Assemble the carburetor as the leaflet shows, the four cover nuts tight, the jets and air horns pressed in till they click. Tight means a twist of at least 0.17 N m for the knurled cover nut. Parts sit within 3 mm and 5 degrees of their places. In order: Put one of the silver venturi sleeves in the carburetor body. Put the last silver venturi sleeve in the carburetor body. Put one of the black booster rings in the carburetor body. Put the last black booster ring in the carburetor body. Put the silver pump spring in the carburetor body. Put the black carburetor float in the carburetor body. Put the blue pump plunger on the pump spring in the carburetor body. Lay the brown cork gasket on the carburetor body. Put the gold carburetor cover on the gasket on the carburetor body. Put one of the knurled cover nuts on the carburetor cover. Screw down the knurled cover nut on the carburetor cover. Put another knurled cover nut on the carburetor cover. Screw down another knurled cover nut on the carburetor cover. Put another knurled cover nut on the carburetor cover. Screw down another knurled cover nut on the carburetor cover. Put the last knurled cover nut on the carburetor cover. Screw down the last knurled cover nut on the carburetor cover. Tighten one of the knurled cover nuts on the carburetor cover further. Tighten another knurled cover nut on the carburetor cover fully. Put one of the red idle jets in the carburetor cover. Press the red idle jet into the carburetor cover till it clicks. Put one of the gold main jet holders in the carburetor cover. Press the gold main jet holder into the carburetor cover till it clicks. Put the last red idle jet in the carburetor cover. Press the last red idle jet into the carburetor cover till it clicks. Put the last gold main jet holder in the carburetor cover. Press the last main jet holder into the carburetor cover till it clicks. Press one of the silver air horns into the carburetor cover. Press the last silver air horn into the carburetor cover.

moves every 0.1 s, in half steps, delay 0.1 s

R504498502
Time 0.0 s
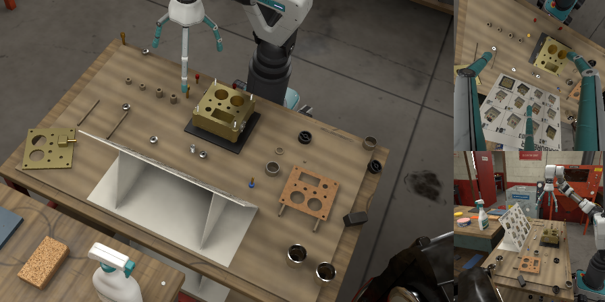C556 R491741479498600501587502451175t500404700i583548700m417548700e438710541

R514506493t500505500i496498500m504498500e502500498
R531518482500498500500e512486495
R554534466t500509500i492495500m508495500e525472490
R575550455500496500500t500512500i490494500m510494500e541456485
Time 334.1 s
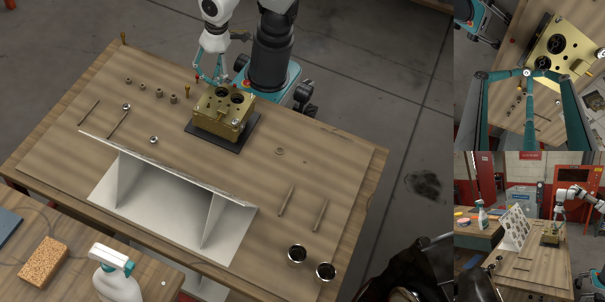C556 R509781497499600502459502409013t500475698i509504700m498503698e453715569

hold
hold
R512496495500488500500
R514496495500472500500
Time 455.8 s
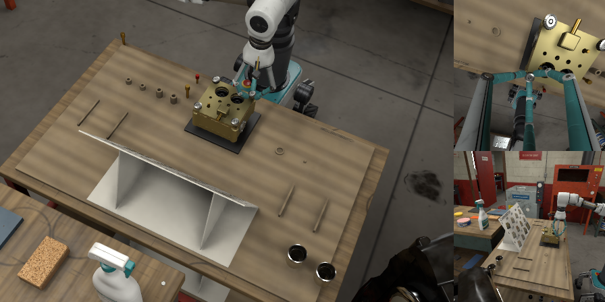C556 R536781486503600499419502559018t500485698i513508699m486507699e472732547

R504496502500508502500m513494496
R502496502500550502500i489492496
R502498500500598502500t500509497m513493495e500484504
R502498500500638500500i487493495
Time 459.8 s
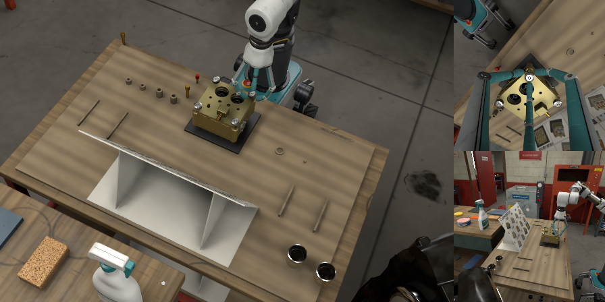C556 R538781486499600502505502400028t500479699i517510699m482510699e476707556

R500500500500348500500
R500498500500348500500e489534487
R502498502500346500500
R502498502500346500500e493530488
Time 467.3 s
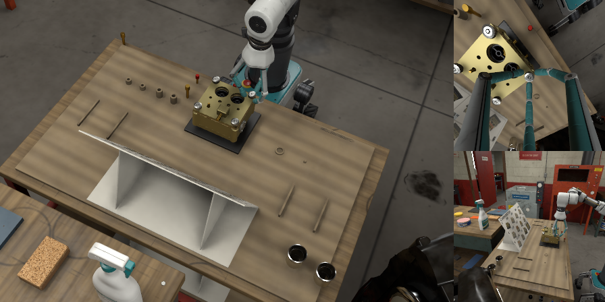C556 R538782488498600499599502514028t500479700i518510699m482510699e472721551

R504498500500342500500e497536488
R506496500498342500500
R510498497498342500500
R504498500500342500500e497530492
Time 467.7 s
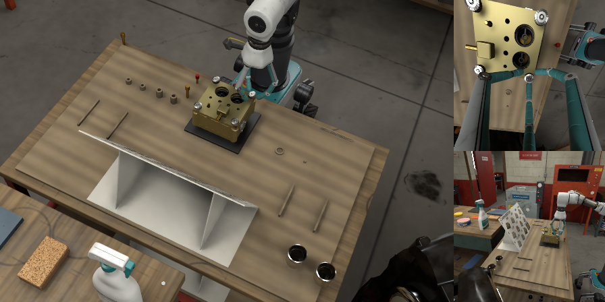C556 R537782488500600498554502584029t500479700i518510699m481510699e472726549

R502498502500342500500e500518494
R500498502500342500500
R502500502500350500500t500503500i498499500m502499500e500520494
R502500502500390500500t500505500i496498500m507496500
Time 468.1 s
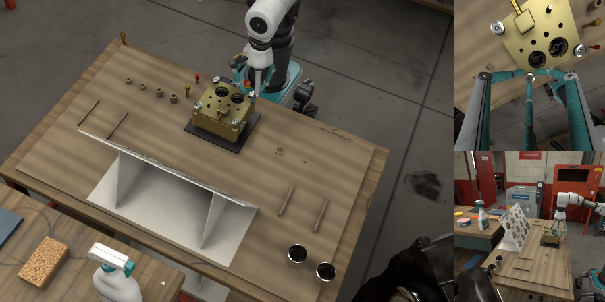C556 R536782487501600498472502596028t500479700i518510699m481510699e472729548

R502498502500436500500t500505500i496498500m504498500
Rt500505500i496497500m504498500
Rt500501500i496497500m499501500
Rt500504499i496497499m505498499
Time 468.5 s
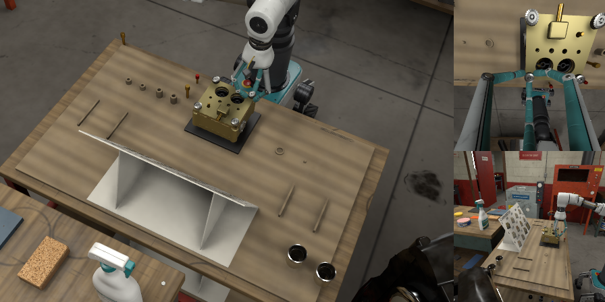C556 R536782487502600499438502579018t500485700i513508700m486508700e471730548

Rt500510497i489494496m512493496
Rt500511496i488493495m514492495
Rt500508497i490494496m511494496
R502498500500508500500t500511496i487492494m514492494
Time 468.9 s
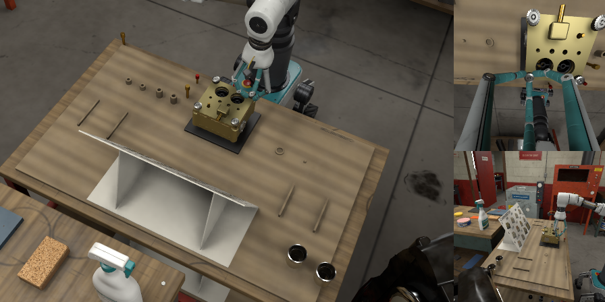C556 R536782487502600499438502578015t500486699i512507699m487507699e471730548

R502498502500546500500t500515495i482489492m520489492
R502498502500592502500t500518493i479487490m523487490
R502498502500628502500t500519493i477487490m524486490e500480506
R502498502500646502500i475487489m524484489
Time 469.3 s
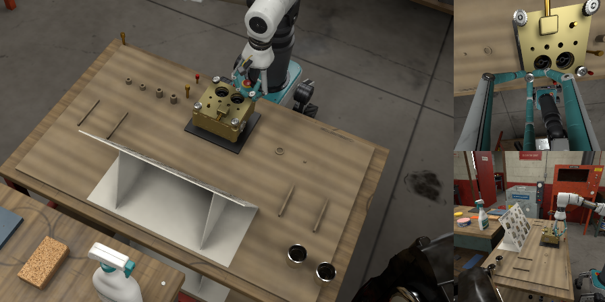C556 R536782487501600498471502596016t500486699i513506699m488508699e471729548

R502498502500654500500t500520493e499466512
R502500502500656500500t500523491i472485487m527482487
R502498502500656500500t500525490i469484485m529480485e503464512
R502498502500656502500
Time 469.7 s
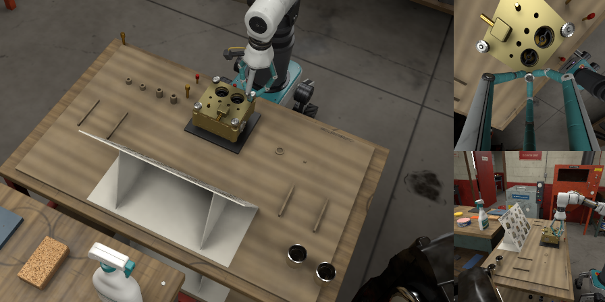C556 R537782488500600498552502585011t500488698i510505698m490507698e471723550

R504498502500656502500t500522491i473485487m528483486e509462511
R504498502500656500500
R504498502500656500500e509460513
R504498502500656500500
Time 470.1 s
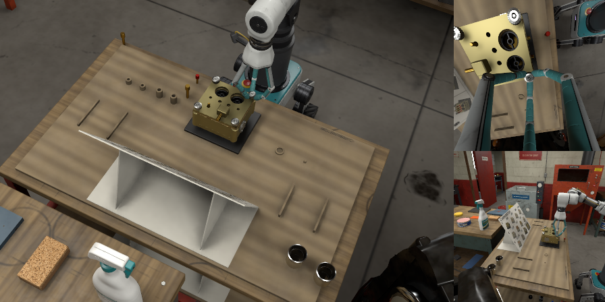C556 R538782488498600499598502517013t500487699i512505699m490508699e473717552

R504498502500656500500i470486486e515458513
R504498502500656500500
R504498502500656500500m527480486e517456517
R504498502500652500500
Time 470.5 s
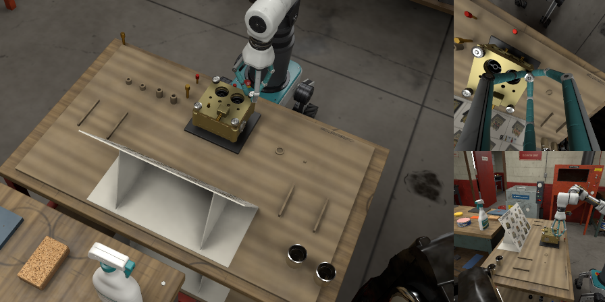C556 R538782487498600501578502437011t500488698i511505698m491508698e475710555

R504496502500624500500e521460513
R504496502500594500500
R504496502500568500500i473485487m527483486
R504498500500558500500
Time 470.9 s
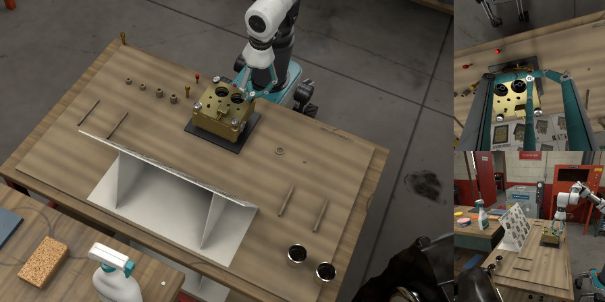C556 R538782487499600502529502404010t500489698i510505698m490507699e478704557

R502498500500552500500
R502498500500552502500
R502498500500550500500i472487486e512484505
R502498500500550500500
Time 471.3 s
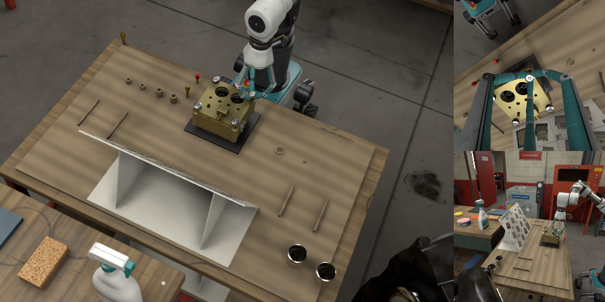C556 R538782486499600503500503400011t500489698i511504699m491508699e479702558

R504498500500550500500
R504498500500550500500
R504498500500552500500
R502498500500552500500
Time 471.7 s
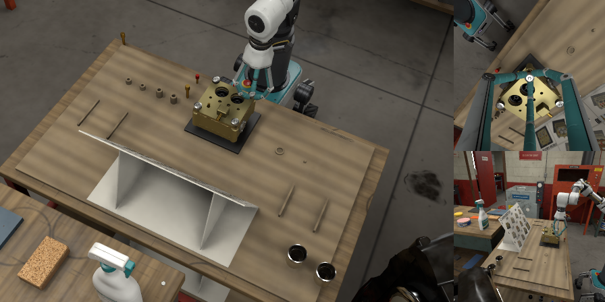C556 R538782486500600503473503404012t500488698i512504698m490509699e481699559

R502498500500552502500e516484505
R502498498500550502500
R504498498500550502500
R502498498498550500500t500523491i469488486m525479486
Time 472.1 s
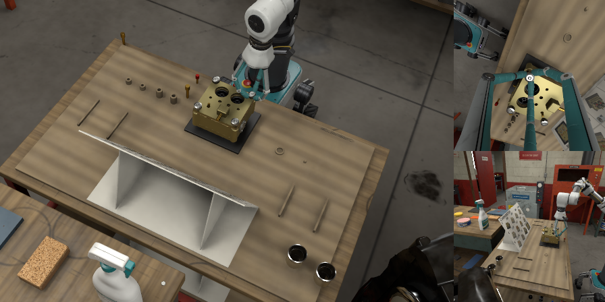C556 R537782486501600503447503415014t500487698i514503699m491510699e484696560

R502498498498550500500
R502498498498550500500e513486507
R502498498500552500500
R502498498500548500500i467489486m526477486
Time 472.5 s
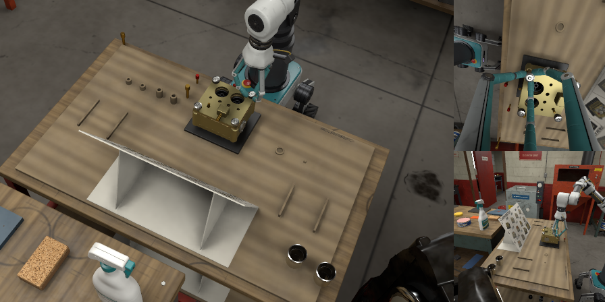C556 R537782486501600502426502432016t500486698i514504699m490510699e486693561

R502498498500536500500
hold
Ri468490486m526475485
hold
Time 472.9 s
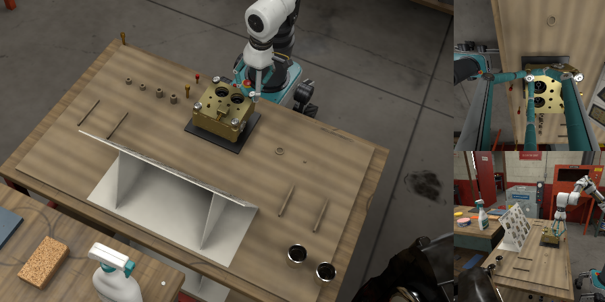C556 R537782486502600502417503445015t500486698i513503699m490511699e487692562

Ri468492487m525473485
hold
R500498500500502500500
R500500500500516500500e510496499
R502500498500532500500i467493487m525472485
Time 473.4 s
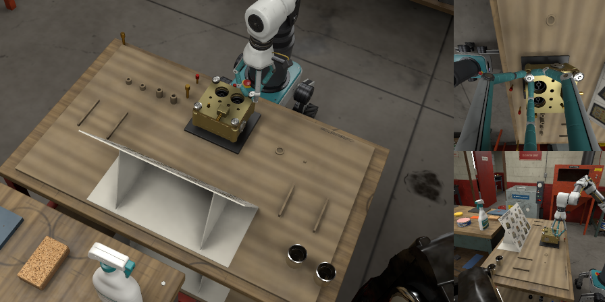C556 R537782486502600502415503447015t500486698i513503699m489511699e487692562

R502500498500544502500
R502500498500550502500i467495487m524471485e508500497
R500500498500552500500e498506494
R500500500500552500500i468496487m524469484
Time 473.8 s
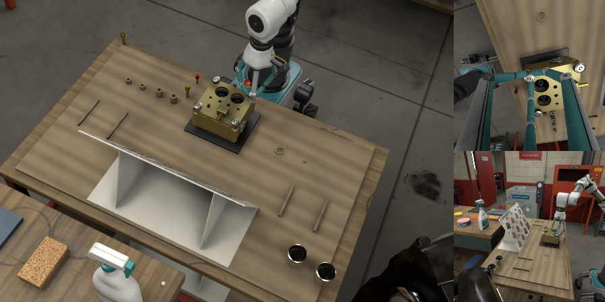C556 R537782485502600502405502469015t500486698i512502699m489512699e489691562

R500498500500552500500
R500498502500550500500
R500498502500538500500i468497487m523468484
hold
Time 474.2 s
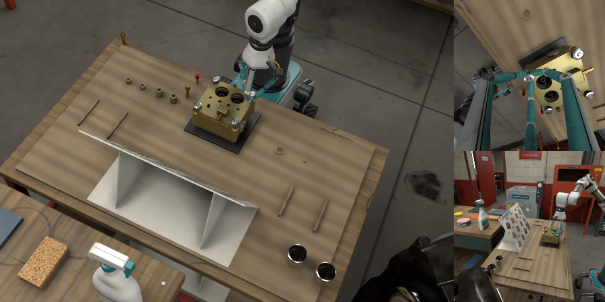C556 R537782485503600501400503495015t500486698i512502698m489512699e490689563

R502498502500498500500i467499488m522466484
hold
hold
Ri468500488m522465484
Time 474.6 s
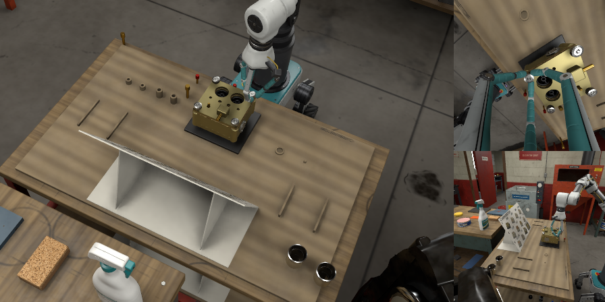C556 R537782485503600501400503494015t500486698i512502699m489511699e490690563

hold
hold
R502498500500510500500
R502498500500522500500i468501488m522464483
R502498498500532500500
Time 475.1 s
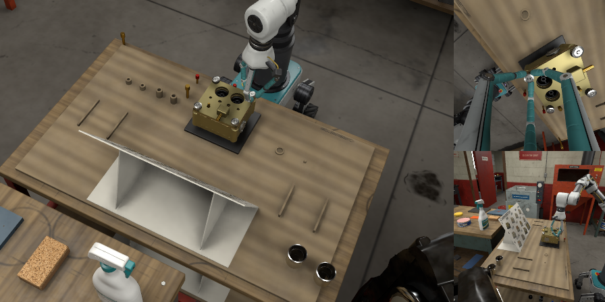C556 R537782485503600501400503496015t500486698i512503699m489511699e491690563

R502498498500538500500i468502488
R502498498500540500500e520492501
R500498498500538500500
R502498502500498500500i469503489
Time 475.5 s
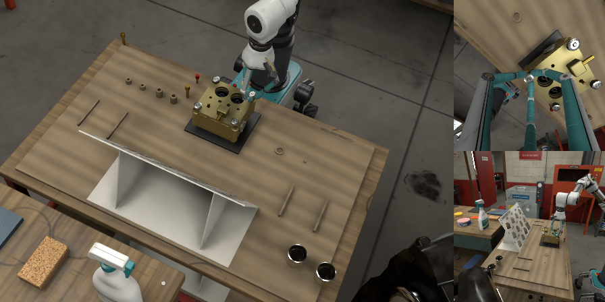C556 R536782485503600501401503515015t500486698i511503698m488512699e493688564

hold
Rt500524491i472505490
hold
hold
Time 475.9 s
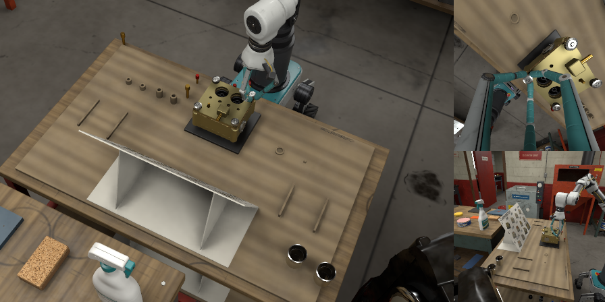C556 R536782485503600501401503512014t500487698i508503698m485512700e492689563

R502498502500500500500
Ri474504491
hold
hold
R502498502
Ri476504492m527465482
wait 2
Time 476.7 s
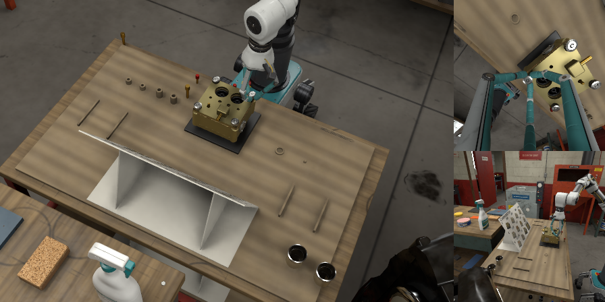C556 R536782484503600501401503512013t500488698i507504698m484512700e492689563

Ri478504492
Rt500513495i489500496m518483492
Rt500501500i499500500m502498500
Rt500499500i500501500m499500500
Rt500499500i500502500m498500500
Rt500497500i502502500m497501500
Rt500496500i503502500m497501500
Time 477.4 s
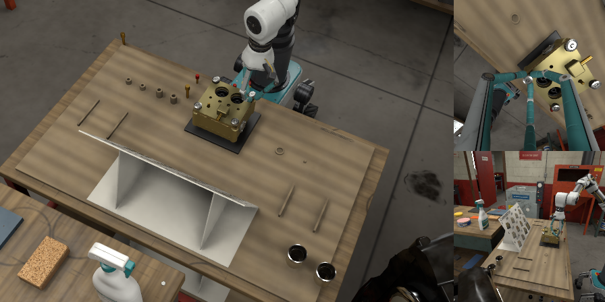C556 R536782484503600501401503512017t500486698i509504698m483513700e492689563

Rt500491501i511507501m493502500
Rt500490501i513508501m493502500
Rt500492501m495501500
Rm499499499
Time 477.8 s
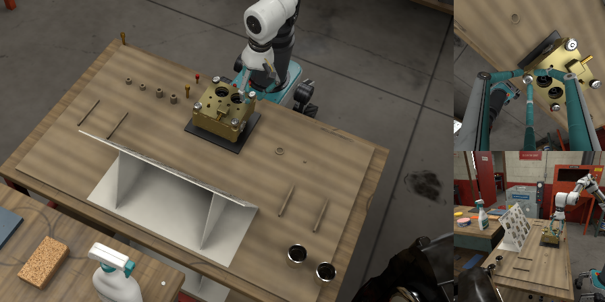C556 R536782484503600501401503512038t500476699i521512699m476515700e492689563

Rt500498500
hold
R504496502i501500500
R504492506
R507486508
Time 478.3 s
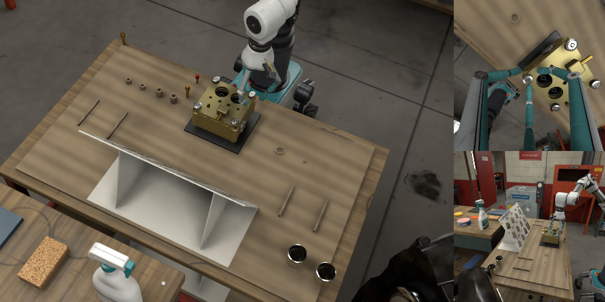C556 R536781485503600501401503512042t500473699i524513699m476514699e492689563

R505480508500498502500
R504480504
R502484502
R502492500500500500500
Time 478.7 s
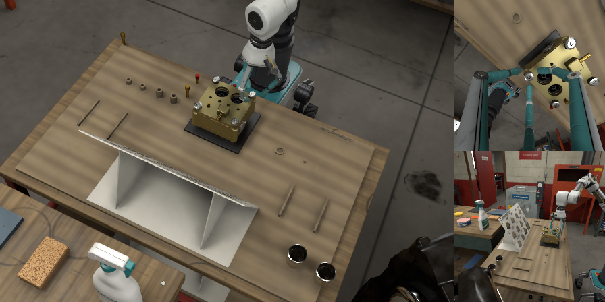C556 R536779485502600501401502511042t500473699i524513699m476514699e492688564

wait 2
R504498502
hold
R502492500500492500500
R500482494500474500500e473526486
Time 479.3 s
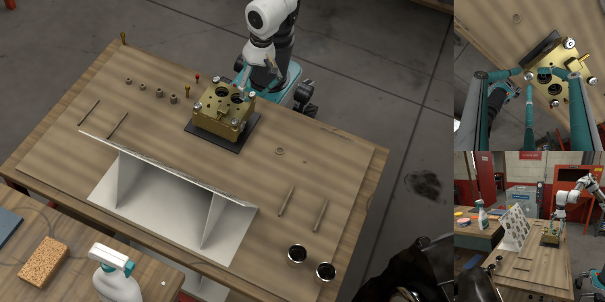C556 R536778485503600501401502511042t500473699i524513699m476514699e492688564

R495472484498454500500t500501500i498499500m502499500e466536478
R486472473498434500500t500506498i492496498m507496498e464546472
R480474463500420500500t500501500i499500500m500501500e478548467
R475478454500414500500t500504499i495497499m505497499
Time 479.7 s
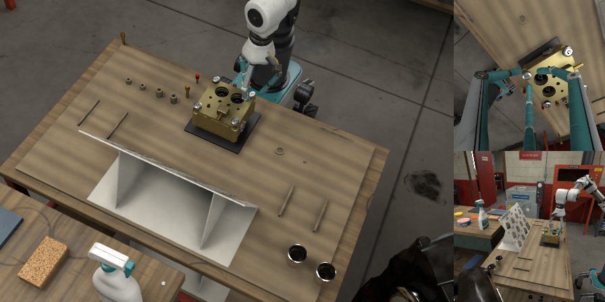C556 R535775482502600501401503486032t500476698i519511698m480511698e487693561

R472482446500410502500t500498501i503502501m498501501
R470486440500410502500
R470490436500408502500
R472494438500408500500e515558459
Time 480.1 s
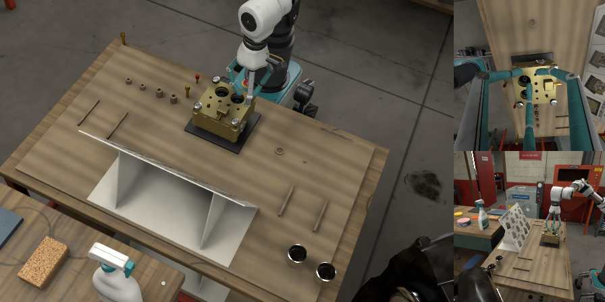C556 R531772474502600502419502441036t500475699i521512699m479512699e487702554

R474500444498408500500e517550461
R477504451498408500500e516548465
R481508459498408500500e514546467
R486516469500408502500e510544473
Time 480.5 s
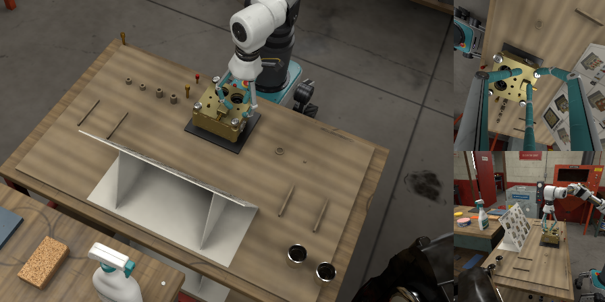C556 R527772465501600502458502409037t500475699i522513699m478512699e489709549

R489520479500418502500e503538482
R495522488500436502500
R500520496498458500500
hold
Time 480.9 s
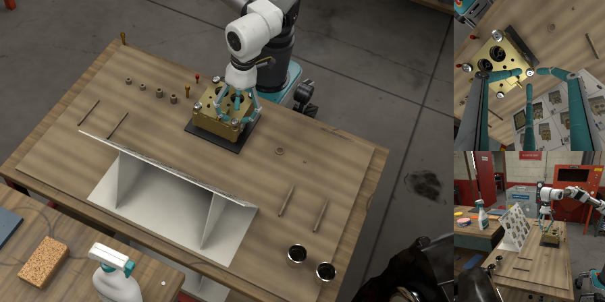C556 R525775461499600502499502400037t500475699i522513699m478512699e489714547

R502506500500490500500
hold
R504498502
hold
